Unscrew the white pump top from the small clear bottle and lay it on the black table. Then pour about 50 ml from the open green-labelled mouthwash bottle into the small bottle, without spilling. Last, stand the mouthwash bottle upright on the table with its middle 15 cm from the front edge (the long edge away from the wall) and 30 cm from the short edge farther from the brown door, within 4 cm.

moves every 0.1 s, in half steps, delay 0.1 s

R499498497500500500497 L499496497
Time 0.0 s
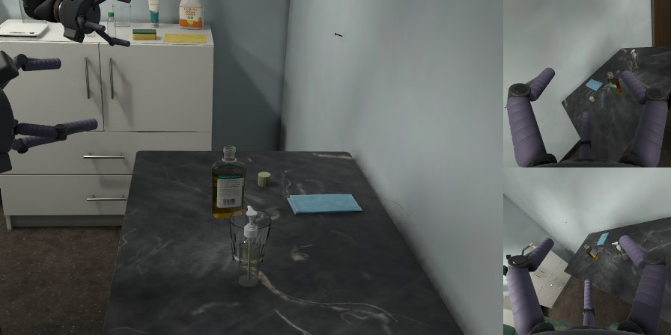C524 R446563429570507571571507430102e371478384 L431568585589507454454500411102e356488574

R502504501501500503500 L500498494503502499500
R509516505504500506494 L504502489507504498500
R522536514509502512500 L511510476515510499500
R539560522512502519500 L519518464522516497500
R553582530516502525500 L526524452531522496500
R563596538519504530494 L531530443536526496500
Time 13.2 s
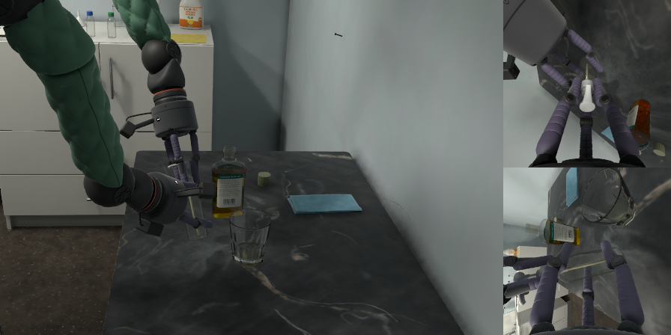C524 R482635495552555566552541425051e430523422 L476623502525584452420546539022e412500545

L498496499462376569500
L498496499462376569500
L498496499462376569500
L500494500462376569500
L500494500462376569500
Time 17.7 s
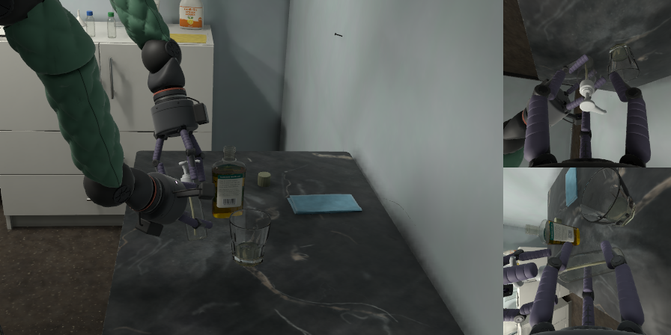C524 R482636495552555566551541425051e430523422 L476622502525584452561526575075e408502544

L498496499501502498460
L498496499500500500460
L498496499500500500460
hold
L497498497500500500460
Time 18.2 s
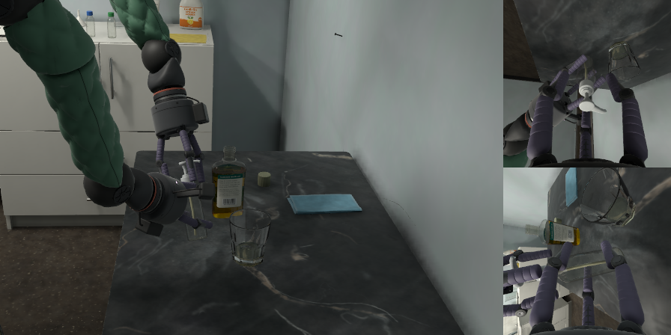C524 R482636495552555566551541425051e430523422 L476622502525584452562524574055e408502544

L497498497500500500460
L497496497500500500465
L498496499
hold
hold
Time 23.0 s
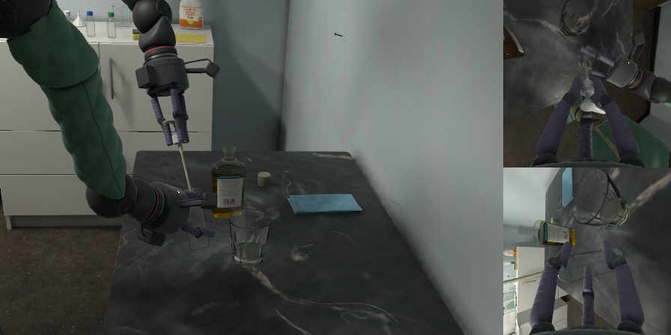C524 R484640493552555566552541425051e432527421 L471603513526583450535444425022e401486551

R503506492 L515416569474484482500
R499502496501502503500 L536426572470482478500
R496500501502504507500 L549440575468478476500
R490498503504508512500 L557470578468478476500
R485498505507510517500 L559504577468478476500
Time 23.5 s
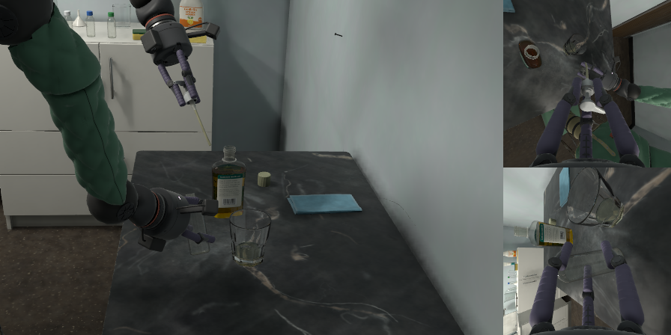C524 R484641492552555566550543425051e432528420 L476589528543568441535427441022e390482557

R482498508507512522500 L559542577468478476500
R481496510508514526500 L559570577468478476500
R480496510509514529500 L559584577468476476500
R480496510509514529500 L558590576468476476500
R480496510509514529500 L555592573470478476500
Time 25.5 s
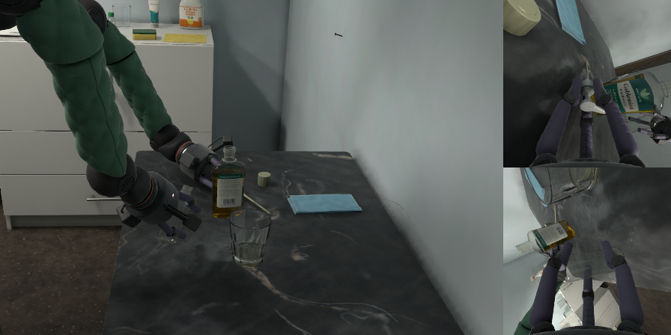C524 R474641498538567563502568426051e432521426 L499654557575523438518403485022e411565578

hold
hold
hold
L497494497502500501513
hold
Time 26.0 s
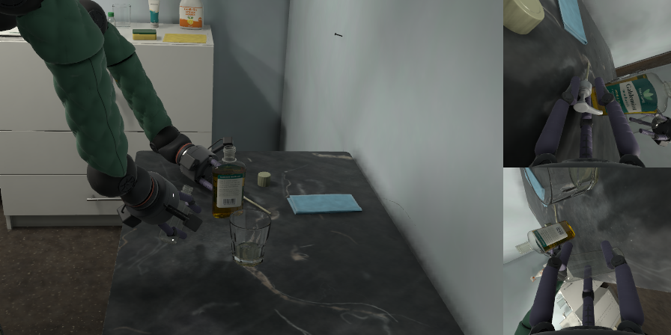C524 R474641498538567563502568426051e433521426 L499655557575524438518403485027e411565577

L499494497500500500500
L498496499
hold
hold
hold
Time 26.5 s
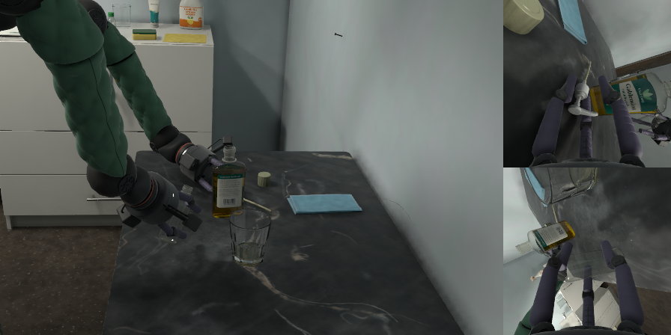C524 R474641498538567563502568426051e433521426 L499655557575524438518403485040e411565577

hold
L496490499500500500520
L494480500500500500539
L490462503
L487446506500500500540
L483432507503498499540
L475428504506494496537
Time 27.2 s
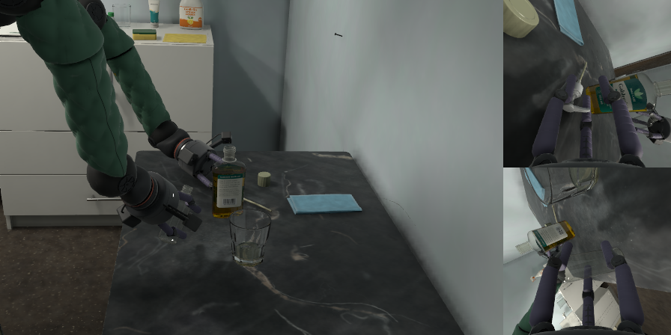C524 R474641498538567563502568426051e433521426 L498651558575524438519403485044e410561579

L461438497512488491500
L444452490517482487505e475426521
L429470485521476484500
L422482480524470481506
L427490472526468480500
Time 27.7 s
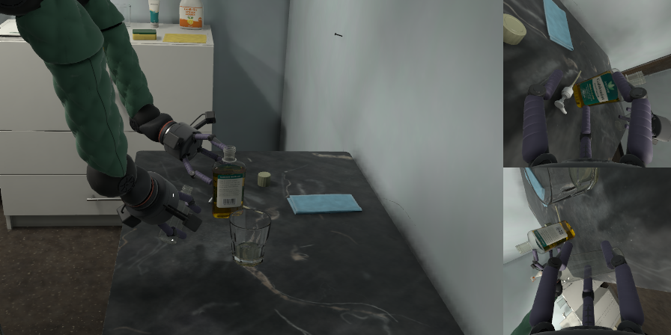C524 R474641497538567563502568426051e433521425 L490640558582524448514403479082e406545582

L435494462528466480506
L451494446528468480500
L464494434528468480504
L478496424528468480500
L487498425526468480500
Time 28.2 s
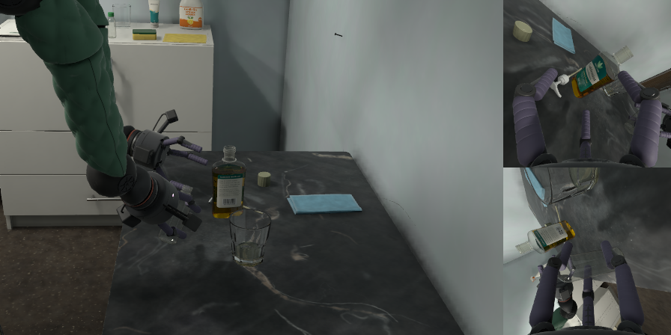C524 R474641498538567563502568426051e433521426 L478639550594519472508407463098e404543582

L499502432523472483500
L509508446519478488500
L517510464512486491500
L520510480
L514506490503496497500
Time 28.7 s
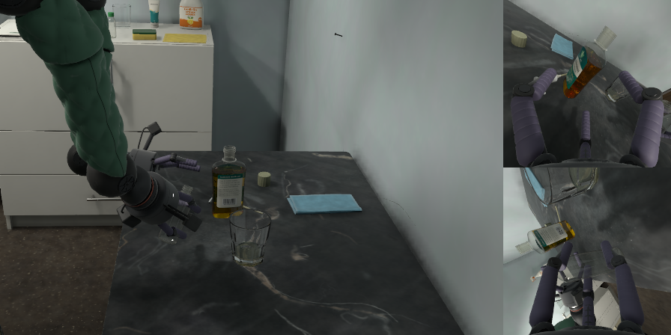C524 R474641498538567563502568426051e432521426 L478640537599511492506413451098e414551571

hold
hold
L499496497500500500500
hold
hold
L507498498
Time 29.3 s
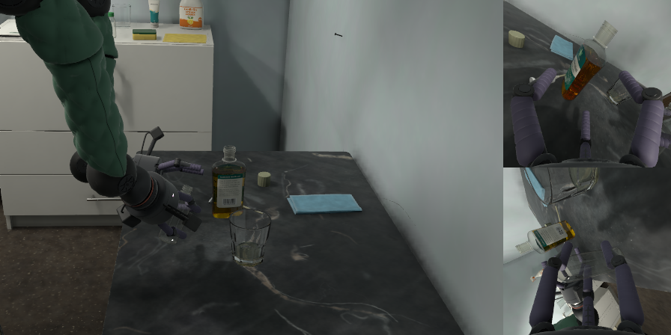C524 R474641497538567563502568426051e432521426 L480641536599510494506414450098e415553569

L516498497
L536500496
L551502495
L562502493
L564502493
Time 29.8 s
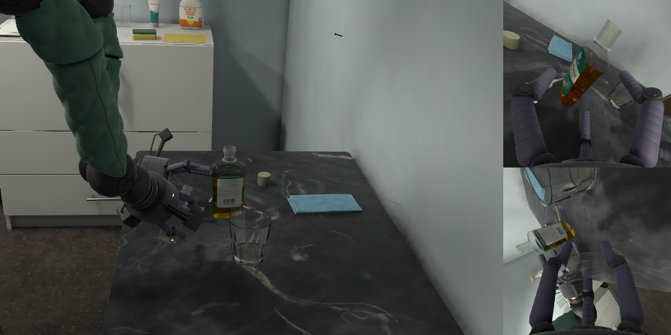C524 R474641498538567563502568426051e432521426 L486642536599510494506414450098e418553567

L558502493
L548500496
L534500495
L520498497
L511498498
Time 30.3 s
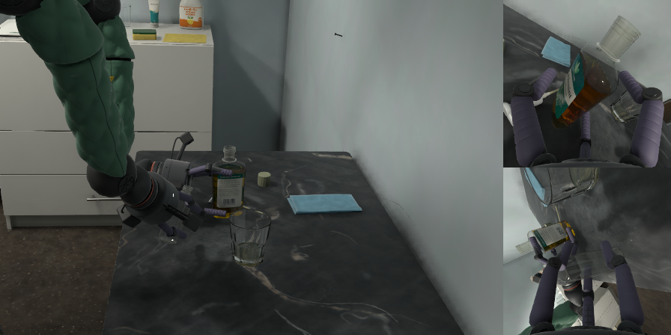C524 R474641498538567563502568426051e432521426 L497643535599510494506414450098e422553562

hold
hold
L499496497500500500460
L498496499500500500460
L496496499500500500460
hold
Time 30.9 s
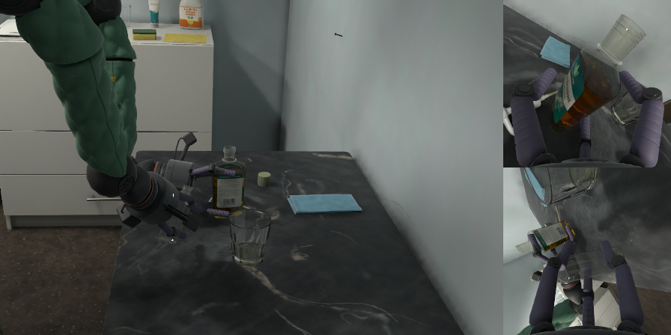C524 R474641497538567563502568426051e432521426 L498643535599510494506414450098e423553561

L499496497500500500460
L499496497500500500460
L499496497500500500490
L499496497500500500490
L499496497500500500490
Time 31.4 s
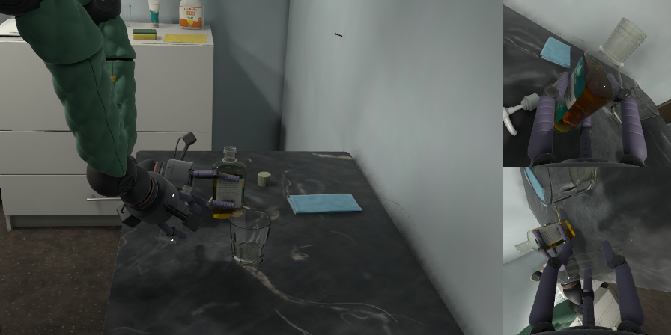C524 R474641498538567563502568426051e432521426 L498643535599510494506414450060e423553561

hold
L499496497500500500490
L498496499500500500490
L498496499500500500490
hold
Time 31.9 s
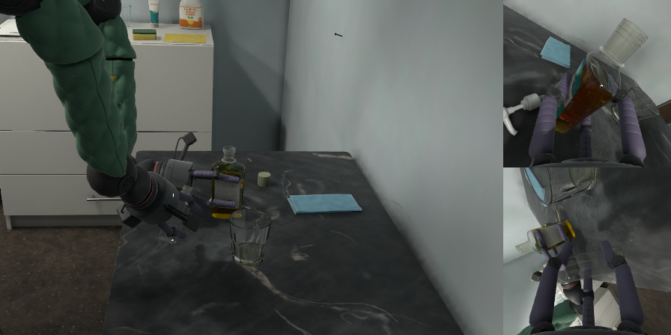C524 R474641498538567563502568426051e432521426 L498643535599510494506414450055e423553561

hold
hold
hold
hold
hold
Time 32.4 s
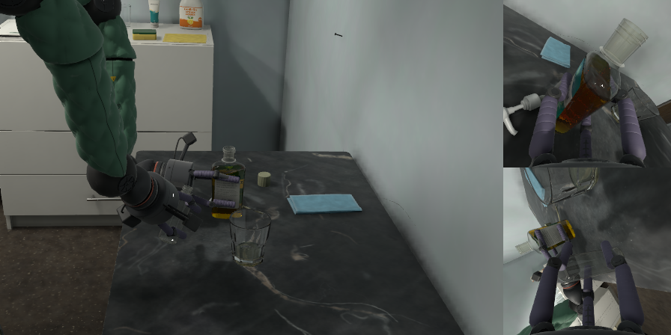C524 R474641497538567563502568426051e432521426 L498643535599510494506414450055e423553561

hold
hold
hold
hold
hold
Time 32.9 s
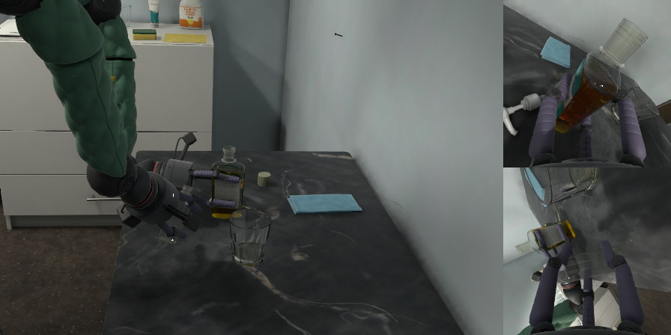C524 R474641497538567563502568426051e432521426 L498643535599510494506414450055e423553561

hold
hold
hold
hold
hold
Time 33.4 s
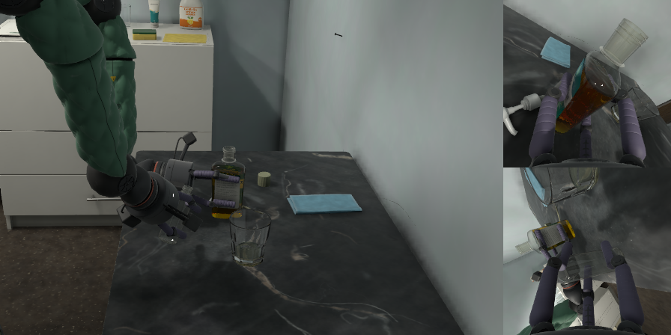C524 R474641497538567563502568426051e432521426 L498643535599510494506414450055e423553561

hold
hold
hold
hold
hold
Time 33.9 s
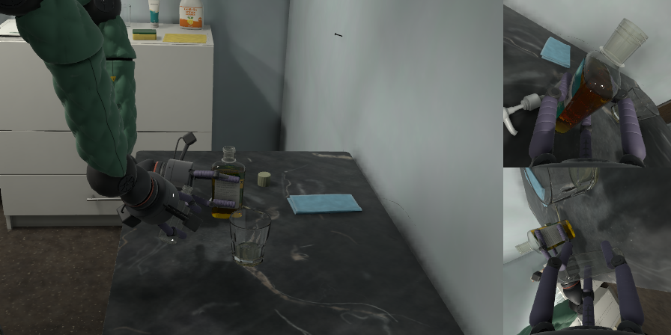C524 R474641497538567563502568426051e432521426 L498643535599510494506414450055e423553561

hold
hold
L497492497
L497486497
L495478496
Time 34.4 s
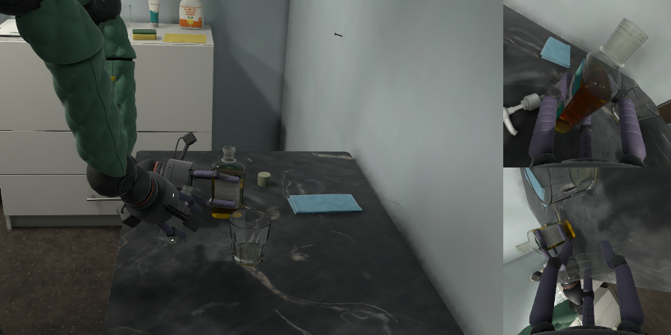C524 R474641498538567563502568426051e432521426 L498643535599510494506414450055e423553561

L493470495503504499500
L492466493508508496500
L491462490513512494500
L490466486518516492500
L492470482521518489500
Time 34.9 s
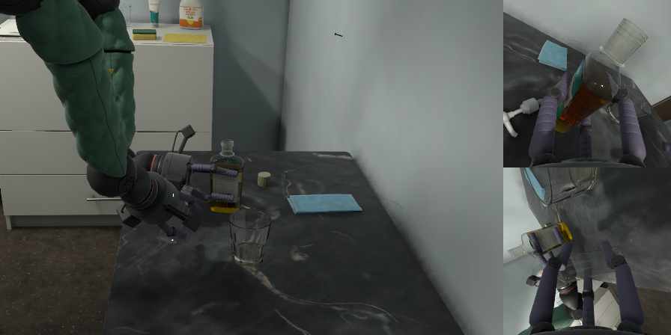C524 R474641498538567563502568426051e432521426 L497638534599510491504415447055e422549562

L494478476526524486500
L497486473531526486500
L497490473533528484500
L498492471533530484500
L498492471533530484500
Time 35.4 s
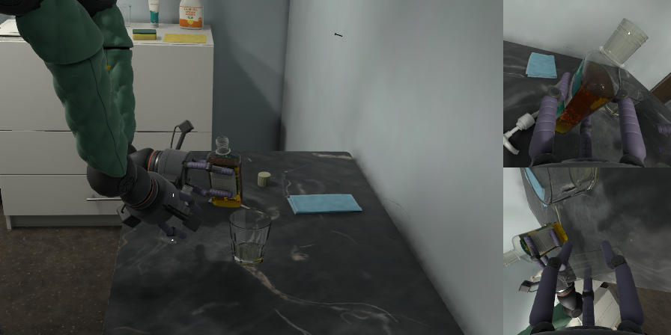C524 R474641498538567563502568426051e432521426 L496635530597504477487427433055e420549565

L498494471533530484500
L498494471533528484500
L497494473533528484500
L498494471533530486500
L498494471533530486500
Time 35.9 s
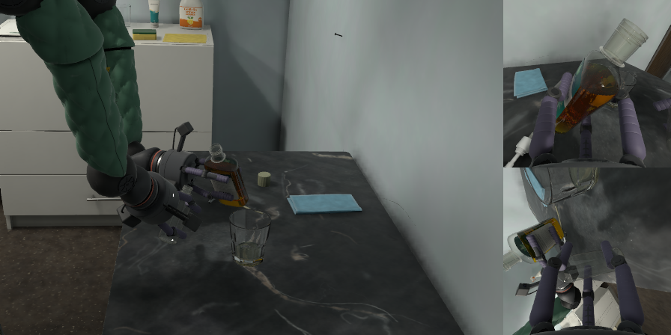C524 R474641498538567563502568426051e432521426 L496634525591501458465446423055e419550566

L497494473533528484500
L495494473531526484500
L494494476532522482500
L493494478530518481500
L493496483528514480500
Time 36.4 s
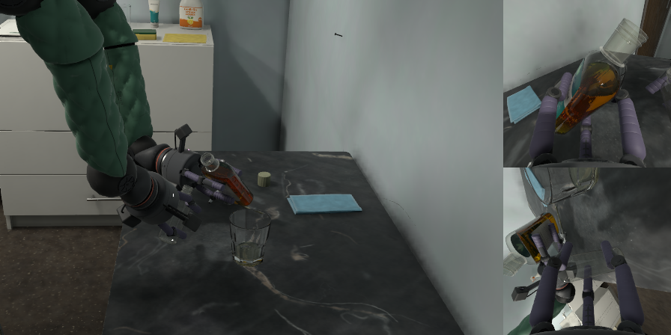C524 R474641498538567563502568426051e432521426 L495634519581503442446469422055e419549567

L493496485526510482500
L494496487523506483500
L493496489518502485500
L494496494513500488500
L495496496510500491500
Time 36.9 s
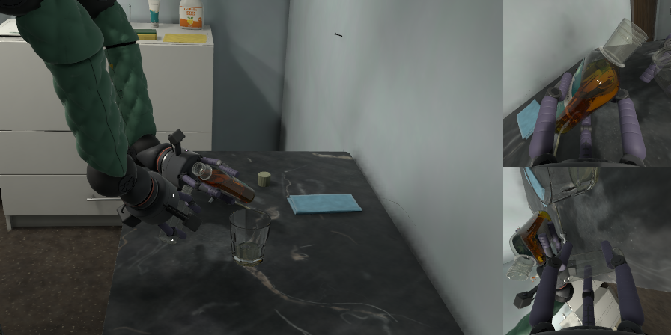C524 R474641498538567563502568426051e432521426 L494634517578504437438490422055e419549566

hold
hold
hold
hold
L499494497501500498500
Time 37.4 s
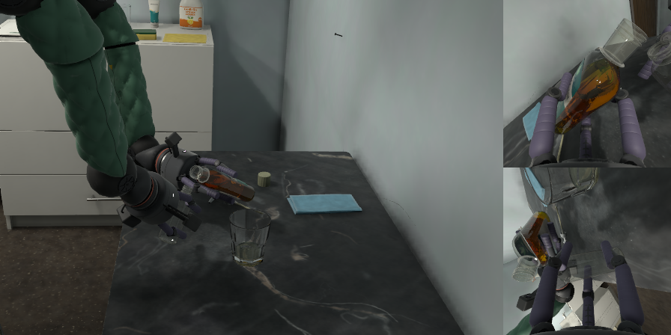C524 R474641498538567563502568426051e432521426 L494634516578504437437496422055e419549566

L499494497501500496500
L499494496504500495500
L498494495505500493500
L498494495507500492500
L498492495509498488500
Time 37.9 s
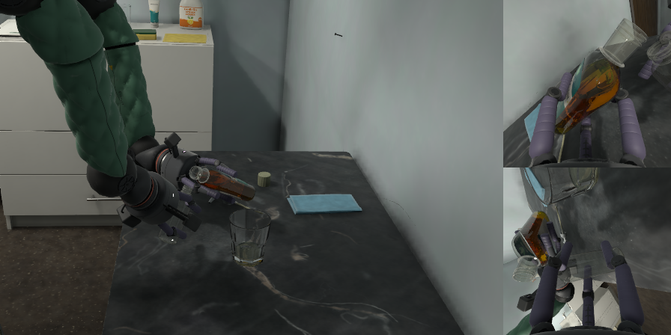C524 R474641498538567563502568426051e432521426 L494634516578503437437498422055e419549566

L499492496511498487500
L499492496511498487500
L499490497510500489500
L497490497510500489500
L497490497510500489500
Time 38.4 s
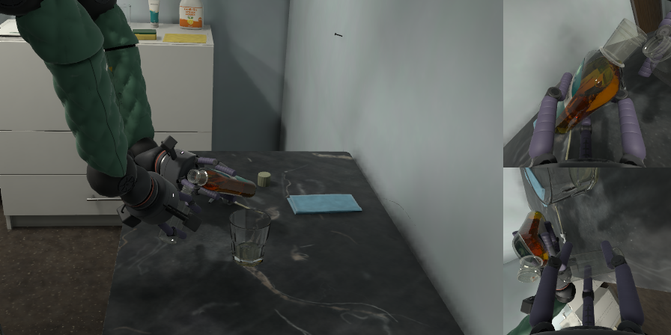C524 R474641498538567563502568426051e432521426 L494633516579501438438508422055e420550565

L497492497510500491500
L499492497509500493500
L499492497507500492500
L499492497506500494500
L498492499506500494500
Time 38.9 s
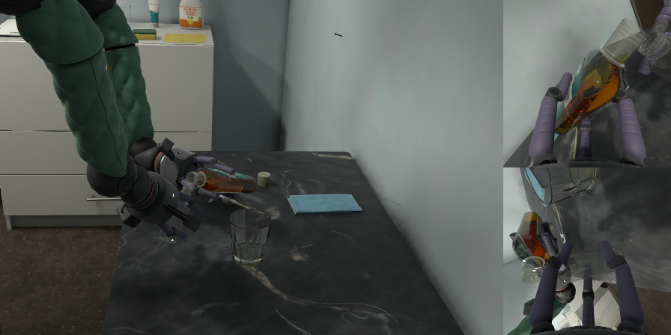C524 R474641498538567563502568426051e432521426 L494632515579500438439517423055e419549565

L500492500
L498492499504500495500
L498492499504500495500
L499490497
L500490500503500497500
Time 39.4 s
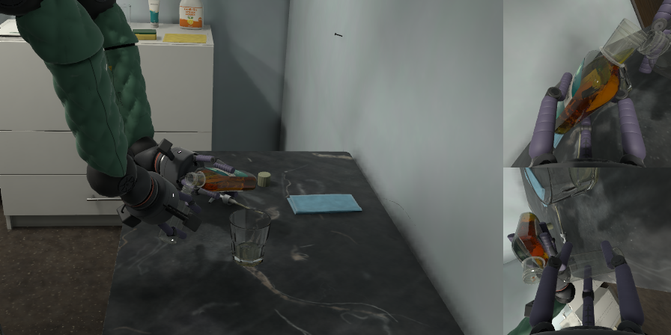C524 R474641498538567563502568426051e432521426 L494632516579499438440522423055e419549565

L499492497503500497500
L499494497503500497500
L499494497
hold
L498494499503500499500
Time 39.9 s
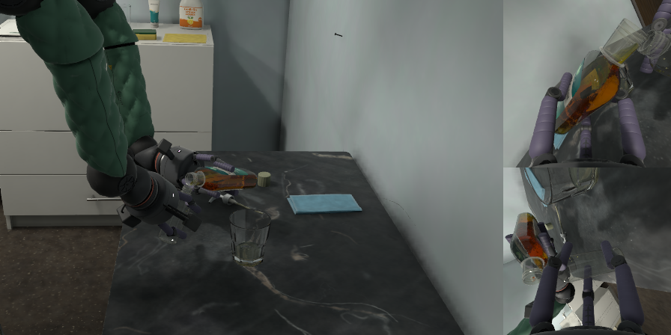C524 R474641498538567563502568426051e432521426 L494631516579499438440525424055e419549565

L498494499
hold
L499494497501500498500
L499494497
L499494497501500496500
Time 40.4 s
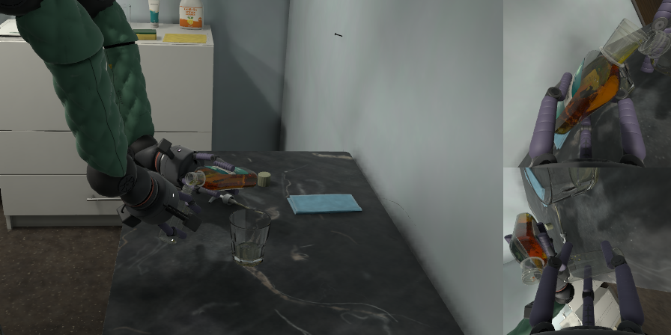C524 R474641498538567563502568426051e432521426 L494631516579499438440526424055e419548565

hold
hold
L498494499503500499500
hold
L498492499503500499500
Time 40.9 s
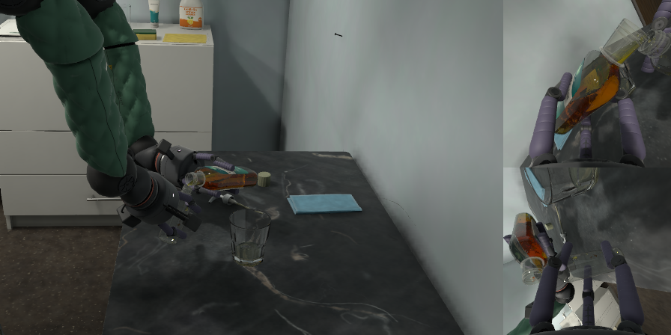C524 R474641498538567563502568426051e432521426 L494631516579499438441527424055e419549565

hold
hold
L499494497501500498500
hold
L499494497503500499500
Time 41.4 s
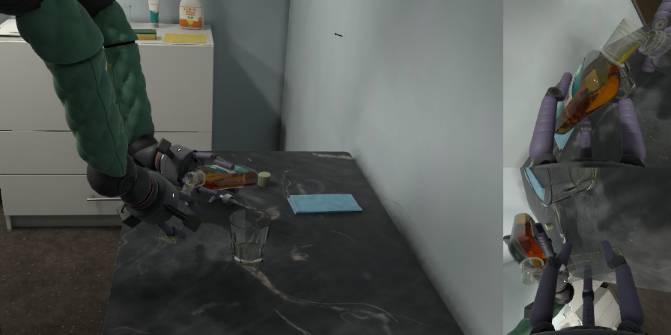C524 R474641498538567563502568426051e432521426 L494630516579499438441528424055e419548565

L499494497503500499500
hold
L498494499501500498500
L498494499501500498500
hold
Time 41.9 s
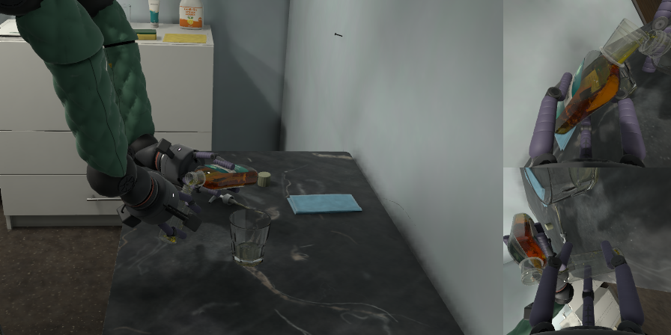C524 R474641498538567563502568426051e432521426 L494630516579499438441529425055e419548565

L499494497503500499500
hold
L499494497503500499500
hold
L498494499501500498500
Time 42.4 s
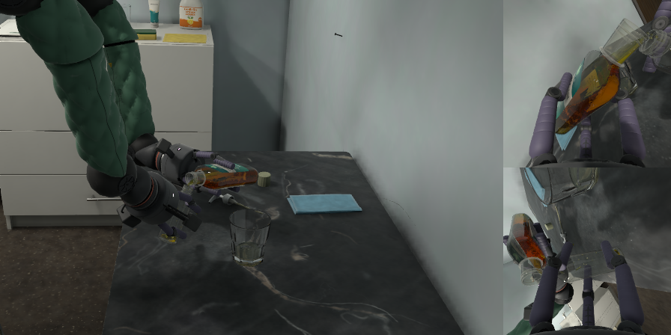C524 R474641498538567563502568426051e432521426 L494630516579499438441530425055e419548565

L498494499501500496500
hold
hold
hold
L499494497503500499500
